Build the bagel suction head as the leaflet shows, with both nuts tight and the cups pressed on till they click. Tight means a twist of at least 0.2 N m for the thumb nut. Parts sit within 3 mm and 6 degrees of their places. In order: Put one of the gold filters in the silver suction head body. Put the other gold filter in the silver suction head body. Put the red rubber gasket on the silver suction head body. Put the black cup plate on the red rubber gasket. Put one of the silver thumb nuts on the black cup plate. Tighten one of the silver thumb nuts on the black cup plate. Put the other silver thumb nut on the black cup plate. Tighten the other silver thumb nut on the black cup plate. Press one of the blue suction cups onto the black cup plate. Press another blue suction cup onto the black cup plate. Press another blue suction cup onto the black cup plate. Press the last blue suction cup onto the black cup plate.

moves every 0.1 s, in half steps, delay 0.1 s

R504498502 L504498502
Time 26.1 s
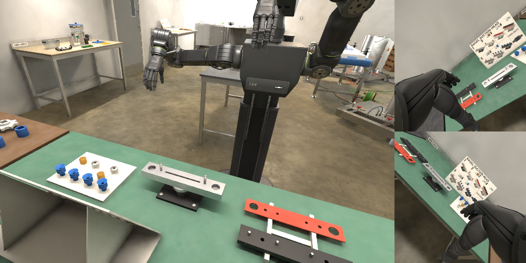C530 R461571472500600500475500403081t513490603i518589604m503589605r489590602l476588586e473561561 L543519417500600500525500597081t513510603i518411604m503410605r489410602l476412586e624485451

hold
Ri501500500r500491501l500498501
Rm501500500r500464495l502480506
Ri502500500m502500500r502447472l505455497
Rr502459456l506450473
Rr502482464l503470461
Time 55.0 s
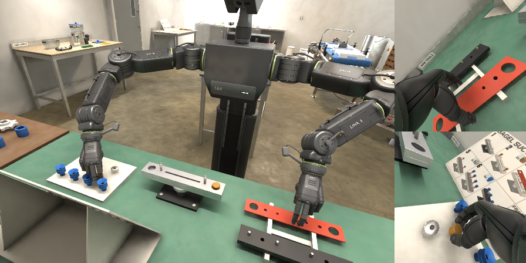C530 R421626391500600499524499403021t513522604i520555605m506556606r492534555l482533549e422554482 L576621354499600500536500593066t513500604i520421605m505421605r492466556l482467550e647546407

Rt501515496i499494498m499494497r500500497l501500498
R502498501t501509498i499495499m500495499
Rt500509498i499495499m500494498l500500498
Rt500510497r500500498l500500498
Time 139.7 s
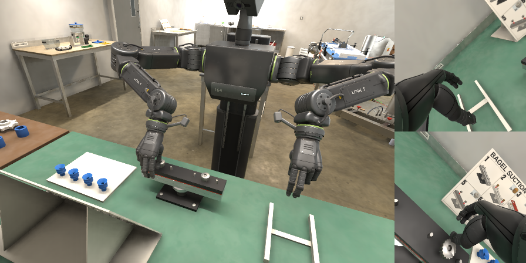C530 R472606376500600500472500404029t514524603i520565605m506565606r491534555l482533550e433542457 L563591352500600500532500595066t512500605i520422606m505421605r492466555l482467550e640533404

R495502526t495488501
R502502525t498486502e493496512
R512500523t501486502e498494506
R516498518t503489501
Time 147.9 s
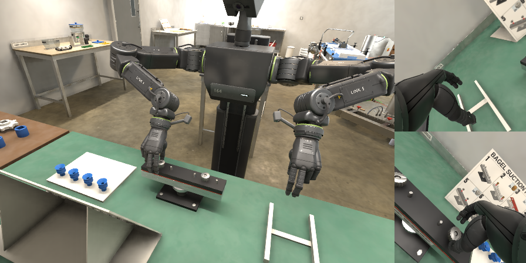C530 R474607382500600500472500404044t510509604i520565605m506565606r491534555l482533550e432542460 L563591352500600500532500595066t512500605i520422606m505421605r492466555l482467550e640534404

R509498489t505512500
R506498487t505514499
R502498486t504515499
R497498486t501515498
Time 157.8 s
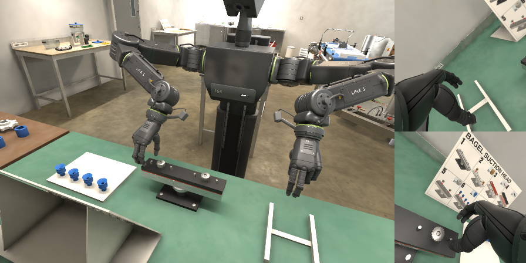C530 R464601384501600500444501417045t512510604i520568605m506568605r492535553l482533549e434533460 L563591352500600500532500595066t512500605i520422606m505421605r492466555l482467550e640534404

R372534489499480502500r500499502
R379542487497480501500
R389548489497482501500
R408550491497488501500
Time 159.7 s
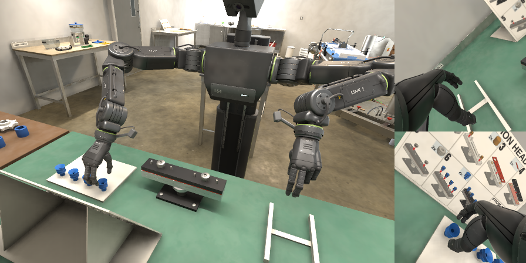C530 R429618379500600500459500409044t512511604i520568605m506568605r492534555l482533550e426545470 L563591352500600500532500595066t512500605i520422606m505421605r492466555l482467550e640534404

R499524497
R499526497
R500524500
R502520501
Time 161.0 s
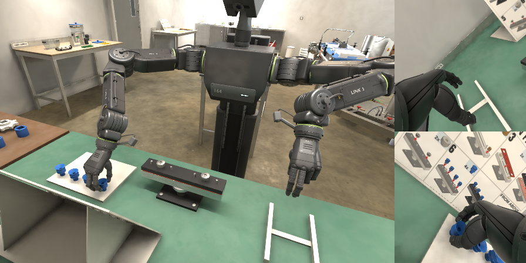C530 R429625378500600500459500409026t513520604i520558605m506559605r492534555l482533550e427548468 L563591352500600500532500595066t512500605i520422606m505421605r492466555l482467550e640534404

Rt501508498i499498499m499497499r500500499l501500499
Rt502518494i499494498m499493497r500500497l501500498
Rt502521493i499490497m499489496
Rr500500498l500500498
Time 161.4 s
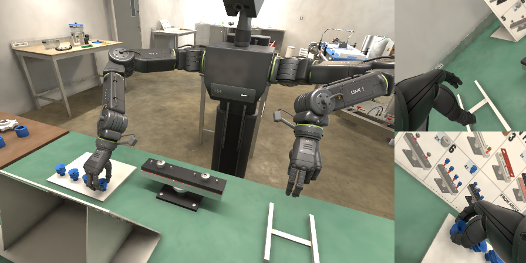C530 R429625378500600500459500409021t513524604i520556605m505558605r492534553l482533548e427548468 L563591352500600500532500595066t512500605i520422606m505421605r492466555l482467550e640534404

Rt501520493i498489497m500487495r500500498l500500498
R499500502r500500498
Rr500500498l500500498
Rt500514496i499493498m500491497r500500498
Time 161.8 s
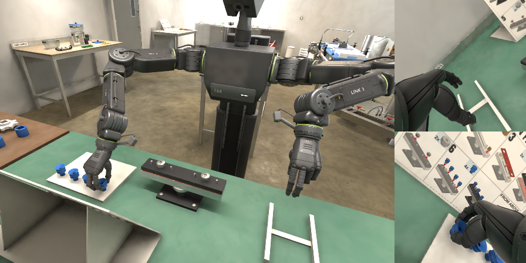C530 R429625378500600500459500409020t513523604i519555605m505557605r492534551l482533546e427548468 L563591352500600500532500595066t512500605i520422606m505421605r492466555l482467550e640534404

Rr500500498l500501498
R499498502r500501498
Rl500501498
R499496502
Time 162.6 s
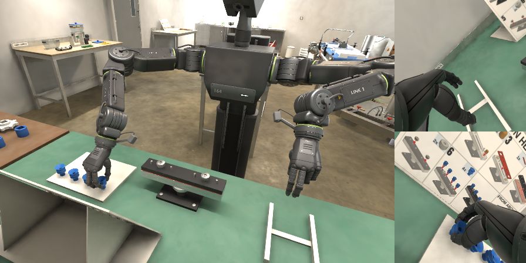C530 R429621378500600500459500409020t512523604i520554604m505557605r492535548l482535543e427547468 L563591352500600500532500595066t512500605i520422606m505421605r492466555l482467550e640534404

R563424495500496500500
R590426489500494500500t501517495i499494499m500490497r500501499
R610436488500492500500t501519494i498493498m500489496 L501500503
R618444490502490501500t502521493i498492498m500488495e525466463
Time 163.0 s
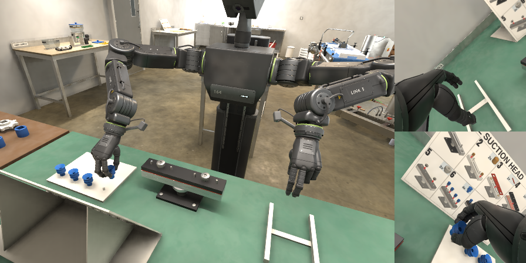C530 R441609377500600499461499408020t512523604i520554605m505558605r491536547l482535543e428541468 L563591352500600500532500595066t512500605i520422606m505421605r492466555l482467550e640534404

R623454488500488500500m500487495e531468454
R624462484500486500500e536472446
R626468485501486498500e542478444
R626470485501486498500e547480442
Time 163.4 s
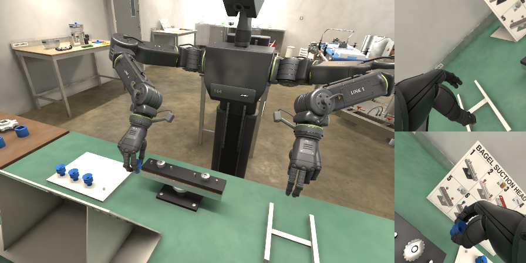C530 R463601374500600500468499405020t512523604i520554605m505557605r491536547l482535543e432535461 L563591352500600500532500595066t512500605i520422606m505421605r492466555l482467550e640534404

R629474488500488500500e552482440
R632474487500488500500e559484438
R631480489500488500500e564488438
R628486490500488500500e567492440
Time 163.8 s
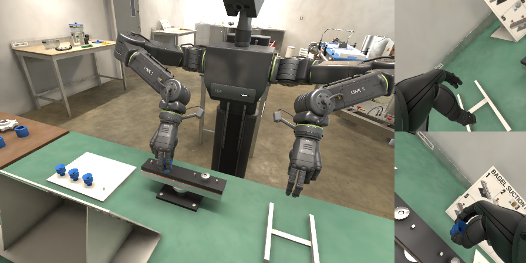C530 R489596371499600500476500403020t512523604i520554605m505557605r491536547l482535543e444531448 L563592352500600500532500595066t512500605i520422606m505421605r492466555l482467550e640534404

R625496488501490498500e572498439
R620504489499492497500e575504441
R605512489e571510450
R586514493498498499500
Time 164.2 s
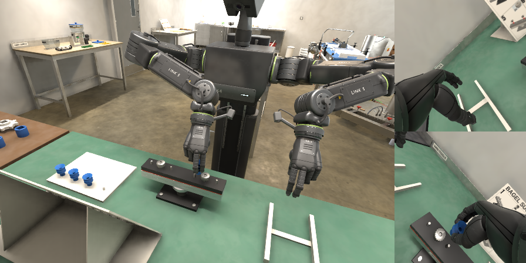C530 R509596369500600500481500402020t512523604i520554605m505557605r491536547l482535543e454530440 L563591352500600500532500595066t512500605i520422606m505421605r492466555l482467550e640533404

R555516498
R532512503
R511508505
hold
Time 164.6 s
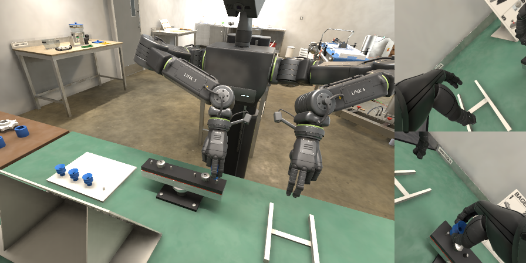C530 R519598368500600500481500402020t512523604i520553605m505557605r491536547l482535543e463532434 L563591352500600500532500595066t512500605i520422606m505421605r492466555l482467550e640534404

hold
hold
R499498502
hold
hold
R497498503
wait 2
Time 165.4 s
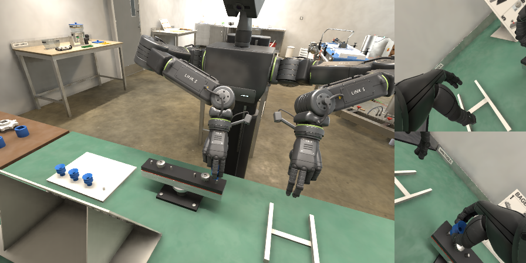C530 R519599368500600500481500402020t512523604i520553605m505557605r491536547l482535543e463533434 L563591352500600500532500595066t512500605i520422606m505421605r492466555l482467550e640534404

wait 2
R503500503
R507502503
R507506503
R503508503
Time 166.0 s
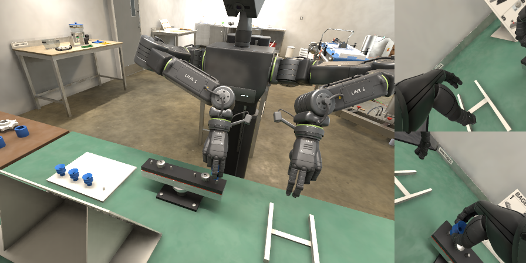C530 R519599368500600500481500402020t512523604i520553605m505557605r491536547l482535543e464533434 L563591352500600500532500595066t512500605i520422606m505421605r492466555l482467550e640534404

R500510504
R500512504
R501512503
R501510503
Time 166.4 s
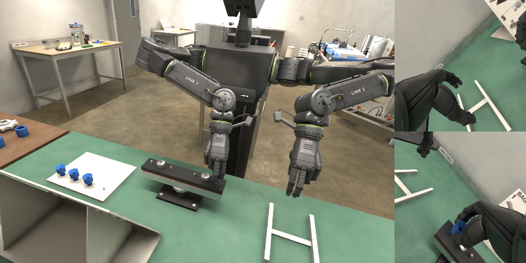C530 R520601369500600500481500402020t512523604i520553605m505557605r491536547l482535543e464534433 L563591352500600500532500595066t512500605i520422606m505421605r492466555l482467550e640534404

R500510504t503521493i499491498
R500510504
R498510504
R499510502
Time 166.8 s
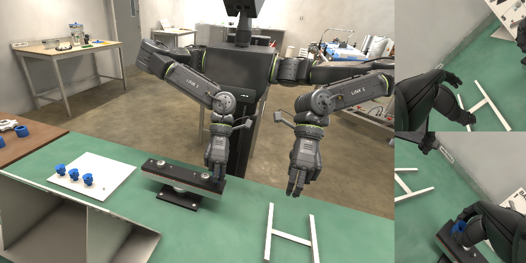C530 R520603369500600500481500402016t513526604i520552605m505557605r491536547l482535543e464536433 L563591352500600500532500595066t512500605i520422606m505421605r492466555l482467550e640534404

R498510504
R498512504
R497512503
R499498502
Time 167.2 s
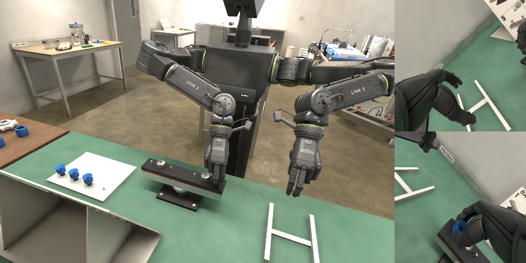C530 R520604369500600499481499402015t513526604i520551605m505556604r491536547l482535543e464536433 L563591352500600500532500595066t512500605i520422606m505421605r492466555l482467550e640534404

hold
hold
hold
hold
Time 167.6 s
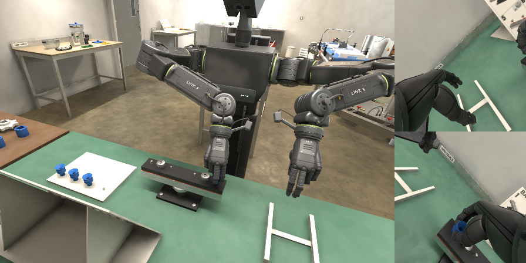C530 R520604369500600500481500402015t513526604i520551605m505556604r491536547l482535543e464536433 L563591352500600500532500595066t512500605i520422606m505421605r492466555l482467550e640534404

hold
Rt501514496i499495498m500492498
R498498504t500503499i500499499m500498499
Rt500499500i500501500m500501500
R498496504t500499500i500501500m500501500
R498494504t500498500i500502500m500502500
R498490504t500498500i500502500m500502500
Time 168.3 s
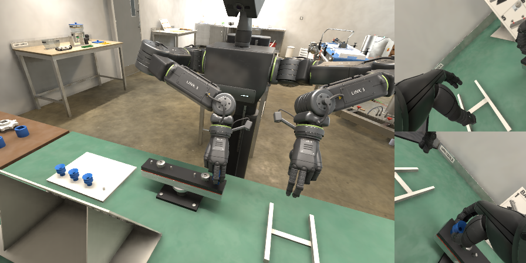C530 R520604369500600500481500402020t513523604i520553605m505558605r491536547l482535543e464536433 L563592352500600500532500595066t512500605i520422606m505421605r492466555l482467550e640534404

R497480503t500493500i500509500m500507500r500499502l500499502
R488470503t500488500i500516500m500512500r500499504l500499504
R464460508i499515499m500509500r500499504l500498504
R436458512i499506500m500504500r500499505l500499504
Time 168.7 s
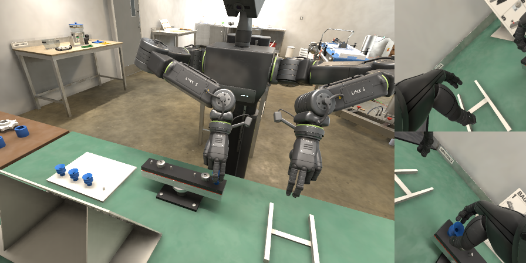C530 R518599369500600500481500402043t513513604i520568605m506569605r491535550l482533546e462534435 L563591352500600500532500595066t512500605i520422606m505421605r492466555l482467550e640534404

R406466516500502500500m500499500r500499504l500500503e435478546
R383478519500504500500r500499504e424484556
R371492523500508500500l500500501e421494562
R369502526502510501500l500500501e424504565
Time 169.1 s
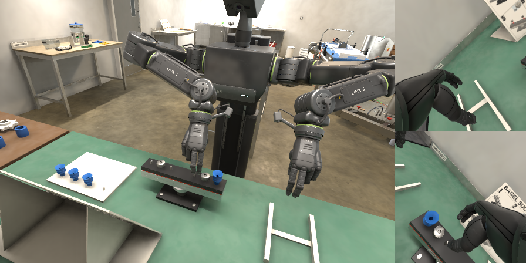C530 R502595371500600499480499402046t513510604i519569605m505569605r491534555l482533549e452531441 L563591352500600500532500595066t512500605i520422606m505421605r492466555l482467550e640534404

R369508526502512501500e430510566
R370512525501512503500e437514566
R367514521499514502500e444516565
R365518520500514500500e449518563
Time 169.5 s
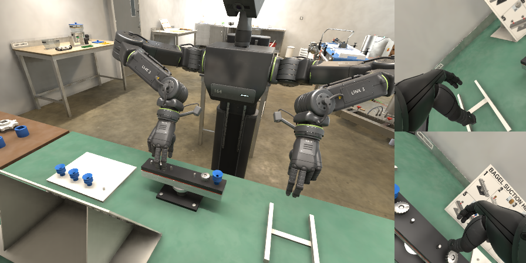C530 R478596375500600500473500404046t513510604i519569605m505569605r491534555l482533550e439532453 L563591352500600500532500595066t512500605i520422606m505421605r492466555l482467550e640534404

R368520519500514500500e457520560
R373524522502514501500e464520554
R375526522499514502500e467522551
R372528523499514502500e471522548
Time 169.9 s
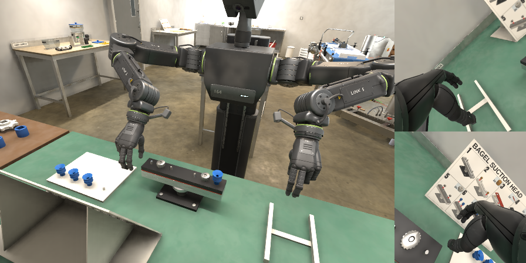C530 R455600378500600500465500406046t513510604i519569605m505569605r491534555l482533550e430535465 L563591352500600500532500595066t512500605i520422606m505421605r492466555l482467550e640534404

R369530522499512502500e476524542
R370532518500512500500e483524534
R378536520500510500500e486524527
R393542521499508502500
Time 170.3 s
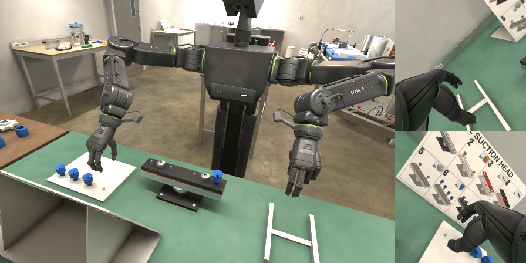C530 R431606382500600500458500409046t513510604i519569605m505569605r491534555l482533550e425539473 L563591352500600500532500595066t512500605i520422606m505421605r492466555l482467550e640534404

R413542519
R433540515
R459532509
R480522507
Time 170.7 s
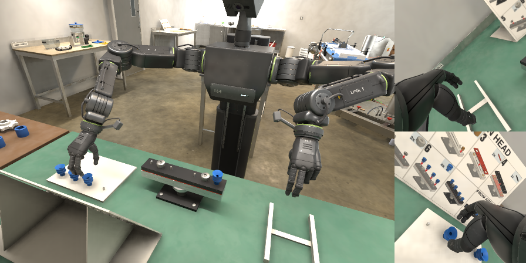C530 R416614384500600500456500410046t513510604i519569605m505569605r491534555l482533550e424544477 L563591352500600500532500595066t512500605i520422606m505421605r492466555l482467550e640534404

R494514504
hold
hold
hold
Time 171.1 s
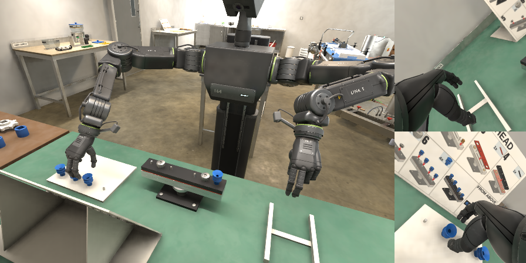C530 R414616385499600500455500410046t513510604i519569605m505569605r491534555l482533550e424545477 L563591352500600500532500595066t512500605i520422606m505421605r492466555l482467550e640534404

hold
hold
R504498502
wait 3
R506510501
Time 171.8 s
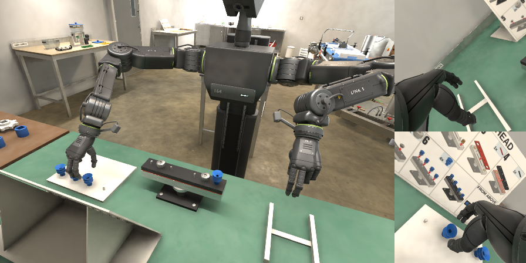C530 R415616384499600500455500410046t513510604i519569605m505569605r491534555l482533550e424545476 L563591352500600500532500595066t512500605i520422606m505421605r492466555l482467550e640534404

R509522499501500498500
R506530501
R504530502
R502530501
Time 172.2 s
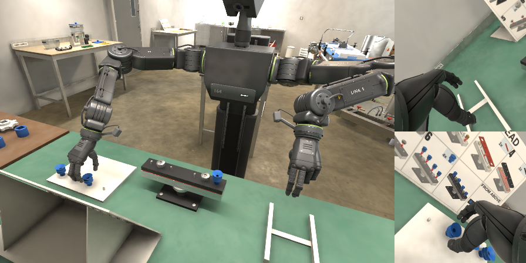C530 R415620384500600500455500411046t513510604i519569605m505569605r491534555l482533550e424547475 L563591352500600500532500595066t512500605i520422606m505421605r492466555l482467550e640534404

R502526501
R502516501
R501506503e504498491
hold
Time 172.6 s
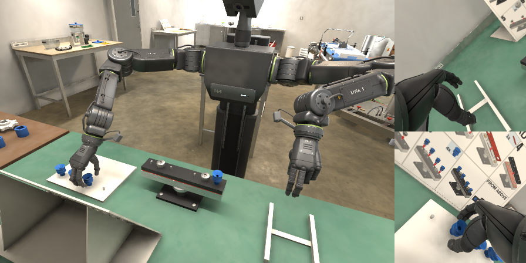C530 R416625384500600500455500410046t513510604i519569605m505569605r491534555l482533550e424549474 L563591352500600500532500595066t512500605i520422606m505421605r492466555l482467550e640534404

hold
hold
Rt500503500i501497500m500497500
Rt500509500i501492500m500492500
Rt500512500i500488500m500488500
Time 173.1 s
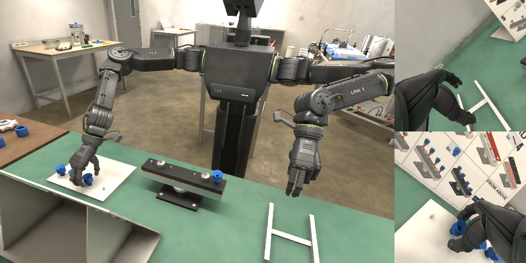C530 R416625384500600500455500410044t513511604i520568605m505568605r491534555l482533550e424548474 L563591352500600500532500595066t512500605i520422606m505421605r492466555l482467550e640534404

Rt500511500i500488500m500488500
Rt500501500i500499500m500499500
Rt501507498i499497499m500497498r500500499l500500499
Rt501516495i499493498m499493497r500500497l500500498
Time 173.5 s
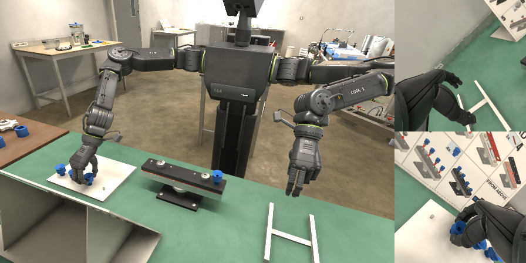C530 R416625384500600500455500410024t513520605i520557606m506558606r491534555l482533550e424548474 L563591352500600500532500595066t512500605i520422606m505421605r492466555l482467550e640534404

Rt502521493i499490497m499489496l501500498
Rr500500498l501500498
Rt501513497i499492498m500491498r500500498l501500498
Rm500491497r500500498l500500498
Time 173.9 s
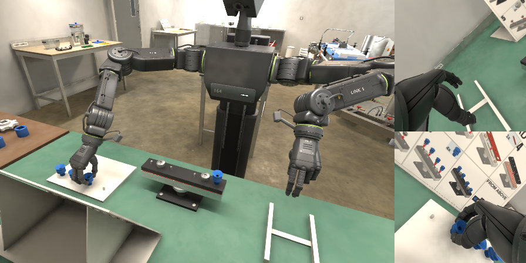C530 R416625384500600500455500410021t513523604i520556605m505558605r491534552l483533547e424548474 L563591352500600500532500595066t512500605i520422606m505421605r492466555l482467550e640534404

Rr500500498l500500498
Rt500514496i499493498m500492497r500500498l500500498
hold
Rr500501498l500501498
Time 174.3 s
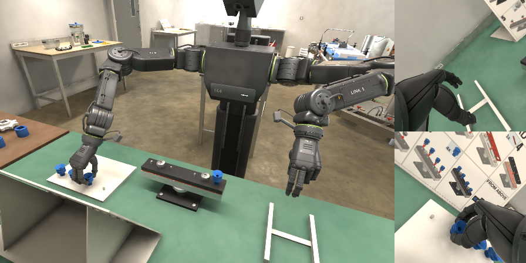C530 R416625384500600500455500410021t513522604i520555605m505557605r491534550l482533545e424548474 L563591352500600500532500595066t512500605i520422606m505421605r492466555l482467550e640534404

hold
hold
R504486502
R506472502r500501499l500501499
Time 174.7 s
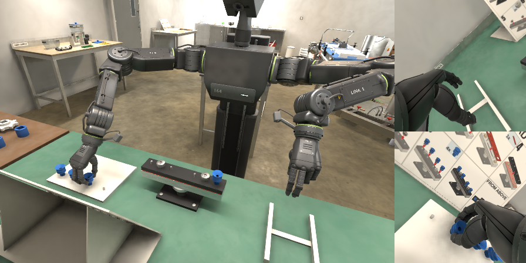C530 R416625384500600500455500410021t513522604i520555605m505557605r492535548l482534543e424548474 L563591352500600500532500595066t512500605i520422606m505421605r492466555l482467550e640534404

R521452502
R539440500
R568434494500498500500
R592436489500494500500t501517495i499493498m500491497r500501500e507468488
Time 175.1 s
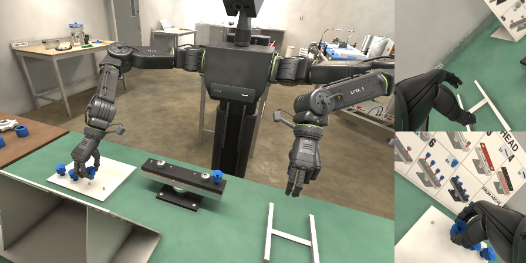C530 R420616384500600500455500411021t513522604i520555605m505557605r492535547l482535542e424546475 L563591352500600500532500595066t512500605i520422606m505421605r492466555l482467550e640534404

R612440487500490500500t501519494i498491498m500490497e511468479
R620444489500488500500t502521493i498490497m500489496e514470471
R625448488501486498500e519472467
R625452488501486498500e524470460
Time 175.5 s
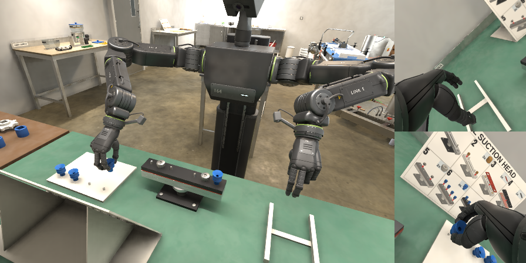C530 R439606382499600500461499408021t512523604i520555605m505557605r492536547l482535542e425540473 L563591352500600500532500595066t512500605i520422606m505421605r492466555l482467550e640534404

R623458488501484498500e526474455
R620460489500484500500e529474452
R623464488500484500500e534476447
R625468488500484500500e541478441
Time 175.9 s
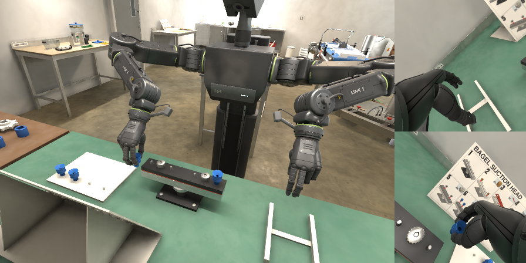C530 R461598379500600500469500405020t513523604i520555605m505557605r492536547l482535542e430535466 L563591352500600500532500595066t512500605i520422606m505421605r492466555l482467550e640534404

R627474487501486498500e547480437
R629480488501486498500e554484434
R627492489501488498500e559490434
R619502490500492500500e561496435
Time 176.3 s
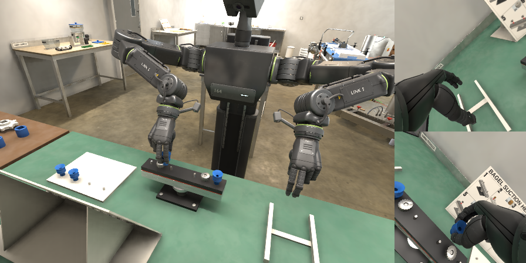C530 R484594377500600500478500402020t513523604i520555605m505557605r492536547l482535542e438531455 L563592352500600500532500595066t512500605i520422606m505421605r492466555l482467550e640534404

R599516492e556506441
R576526496498498499500e546514454
R545530497e528518471
R520524500t501517494i499493497m500490496
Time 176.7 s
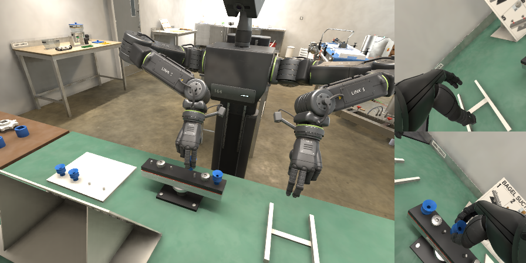C530 R501597375500600500480500402020t513523604i520555605m505557605r492536547l482535542e448531445 L563592352500600500532500595066t512500605i520422606m505421605r492466555l482467550e640534404

Rt501514496i499494498m500492497r500500499
hold
hold
hold
hold
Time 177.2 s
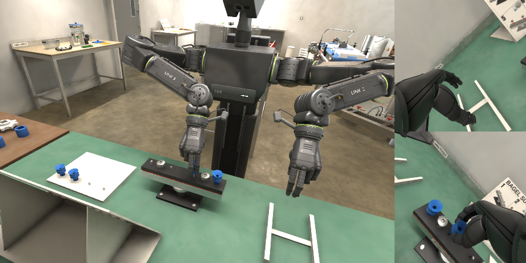C530 R503600375500600500481500402021t512522604i520555605m506557605r492536547l482535542e450533443 L563591352500600500532500595066t512500605i520422606m505421605r492466555l482467550e640534404

hold
R497500503
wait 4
R501498503502500501500
R503498503504500502500
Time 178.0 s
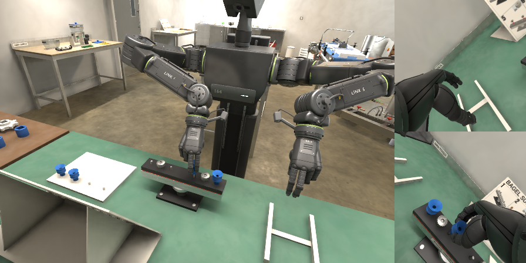C530 R503600375500600500481500402021t512522604i520555605m506557605r492536547l482535542e449533443 L563591352500600500532500595066t512500605i520422606m505421605r492466555l482467550e640534404

hold
R501500503
R499504502
R498506504
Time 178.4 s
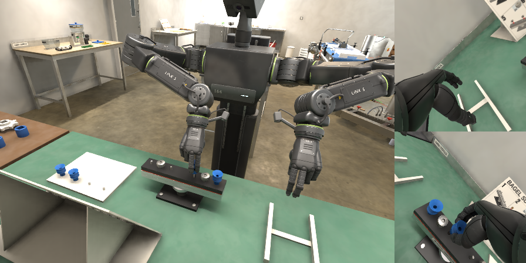C530 R503600375499600502481501402021t512522604i520555605m506557605r492536547l482535542e450533442 L563591352500600500532500595066t512500605i520422606m505421605r492466555l482467550e640534404

R498508504
R498510504
R499510502
R499510502t501513496i499494499m499491497
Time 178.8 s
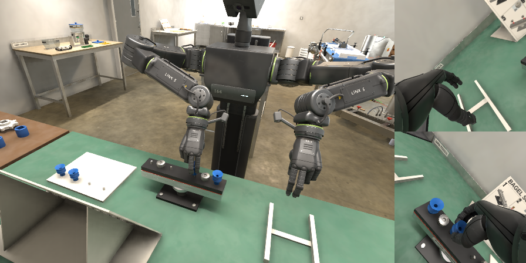C530 R503601375499600502481501402018t513525604i520554604m506556605r492536546l482535542e450534442 L563591352500600500532500595066t512500605i520422606m505421605r492466555l482467550e640534404

R499510502
R499510502
R499510502t500514496
R498510504
